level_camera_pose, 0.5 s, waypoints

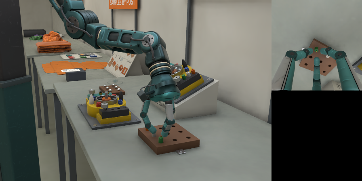R 73 335 794, 0 100 0, -36 0 93, 25, tips 0 -21 152, 18 10 153, -18 10 153. Base. Camera 400, 0 27 96, 100 0 0
R518584449500600500464500593025t500500500i500500500m500500500 B500500500

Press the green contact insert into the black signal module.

R518590449500600500464500593015t500505500i495497500m505497500
